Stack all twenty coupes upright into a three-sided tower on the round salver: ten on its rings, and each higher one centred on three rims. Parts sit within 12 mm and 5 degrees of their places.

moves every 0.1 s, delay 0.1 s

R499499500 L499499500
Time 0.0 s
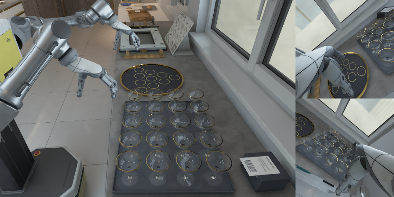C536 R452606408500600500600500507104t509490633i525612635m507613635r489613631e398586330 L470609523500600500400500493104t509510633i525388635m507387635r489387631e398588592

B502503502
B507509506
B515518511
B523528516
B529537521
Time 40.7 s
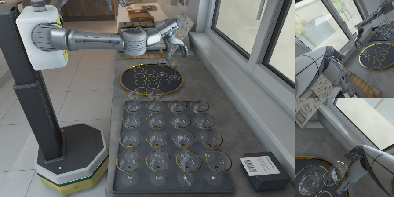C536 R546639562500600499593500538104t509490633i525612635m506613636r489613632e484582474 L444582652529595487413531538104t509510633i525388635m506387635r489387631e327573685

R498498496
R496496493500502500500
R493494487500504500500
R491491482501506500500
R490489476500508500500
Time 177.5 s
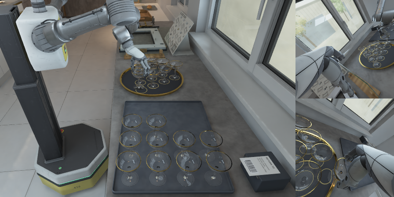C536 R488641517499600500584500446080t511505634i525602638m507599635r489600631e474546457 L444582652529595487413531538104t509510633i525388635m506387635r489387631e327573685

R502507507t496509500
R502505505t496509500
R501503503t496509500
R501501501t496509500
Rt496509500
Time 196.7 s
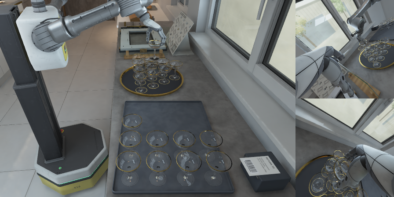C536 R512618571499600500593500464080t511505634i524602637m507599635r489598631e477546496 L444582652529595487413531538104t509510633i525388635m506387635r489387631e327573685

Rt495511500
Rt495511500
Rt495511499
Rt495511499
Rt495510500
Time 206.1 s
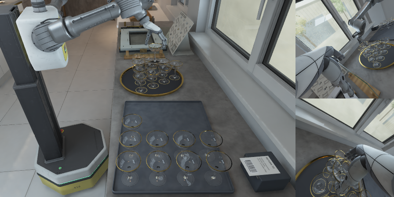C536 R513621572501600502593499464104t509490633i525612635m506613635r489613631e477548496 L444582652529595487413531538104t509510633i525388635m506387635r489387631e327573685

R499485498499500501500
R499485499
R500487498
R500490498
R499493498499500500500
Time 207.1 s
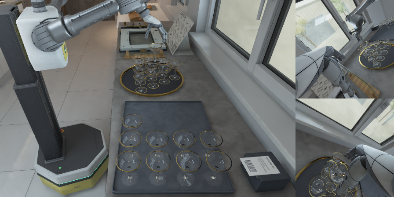C536 R512612571500600500593500464104t509490633i525612635m506613635r489613631e476543496 L444582652529595487413531538104t509510633i525388635m506387635r489387631e327573685

R498498490
R497497484
R496495479
R495494472500501500500
R494494466500502500500
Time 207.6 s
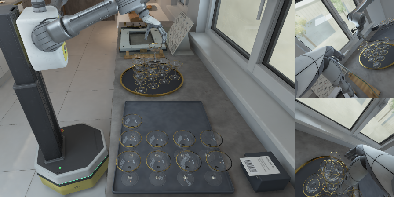C536 R511611565501600500593499464104t509490633i525612635m506613635r489613631e476542490 L444582652529595487413531538104t509510633i525388635m506387635r489387631e327573685

R493496458500502501500
R492497452500502501500
R491499448
R489500447500502501500
R488502447
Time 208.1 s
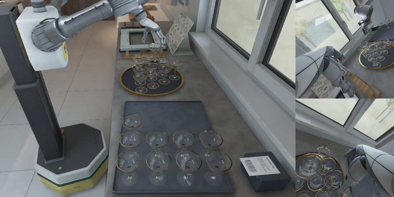C536 R507610542501600501592500461104t509490633i525612635m506613635r489613631e474539469 L444582652529595487413531538104t509510633i525388635m506387635r489387631e327573685

R487504447499502501500
R488507447499502501500
R490508447499503501500e483502456
R491508449
R490508451499502500500
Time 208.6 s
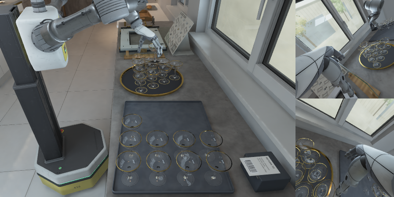C536 R502613515500600501591500458104t509490633i525612635m506613635r489613631e467540444 L444582652529595487413531538104t509510633i525388635m506387635r489387631e327573685

R489509451500502500500
R488509450500502500500
R489508449499502501500
R490508449499502501500
R491508450500502500500
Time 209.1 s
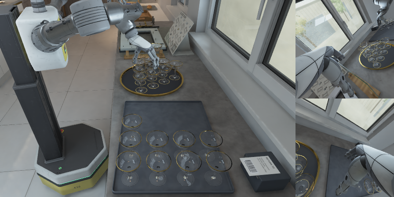C536 R496617489500600500589500455104t509490633i525612635m506613635r489613631e453544421 L444582652529595487413531538104t509510633i525388635m506387635r489387631e327573685

R490509449500502500500
R491508448500502500500
R491508448500502501500
R492507448499502500500
R491506449499503500500
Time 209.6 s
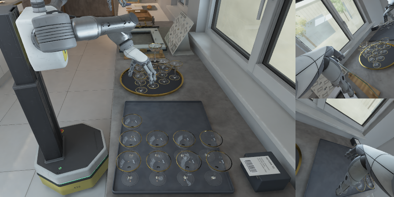C536 R492622463500600501588501452104t509490633i525612635m506613635r489613631e431550401 L444582652529595487413531538104t509510633i525388635m506387635r489387631e328573685

R490505451
R490505452500502500500
R490507455500502500500e458510486
R490509459500502500500
R492513463
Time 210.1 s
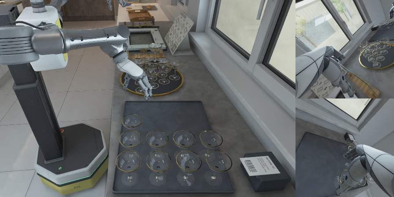C536 R487626438500600501586501449104t509490633i525612635m506613635r489613631e407554391 L444582652529595487413531538104t509510633i525388635m506387635r489387631e328573685

R493518466500501500500
R495521473
R495523479499501500500
R496523486e499502499
R496523492500501499500
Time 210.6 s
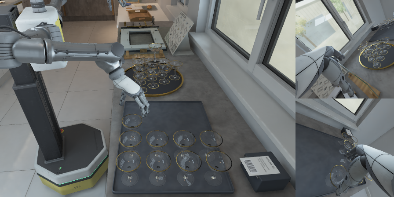C536 R485636423499600500585501448104t509490633i525612635m506613635r489613631e396556389 L444582652529595487413531538104t509510633i525388635m506387635r489387631e328573685

R497521497
R498520500
R498518501
R498515500
R499512500
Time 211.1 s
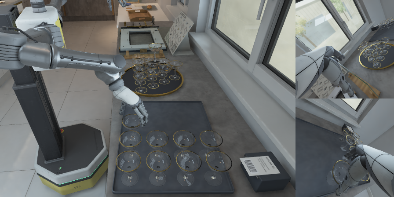C536 R484647422500600500585500447104t509490633i525612635m506613635r489613631e399556389 L444582652529595487413531538104t509510633i525388635m506387635r489387631e328573685

R499510500
R499507500
R499503500
hold
R499500500
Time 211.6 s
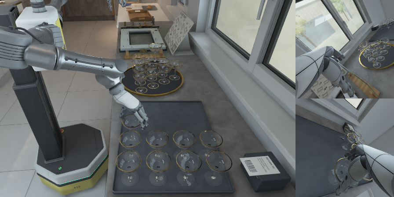C536 R484652422500600500585500447104t509490633i525612635m506613635r489613631e402556390 L444582652529595487413531538104t509510633i525388635m506387635r489387631e328573685

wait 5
R499499501
hold
hold
hold
R499499500t501507501i500494501m500496500r500497500
Rt501508501i500493501m500495500r500495500
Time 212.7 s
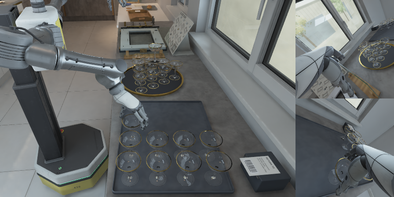C536 R484652423500600500585500447104t509490633i525612635m506613635r489613631e403556390 L444582652529595487413531538104t509510633i525388635m506387635r489387631e328573685

Ri500494500m500495500r500495500
Rt501505500i500496500m500495500r500495500
Rt501504500i500496500m500495500r500495500
Rt501505500i500495500m500495500r500495500
Rt501505500m500495500r500495500
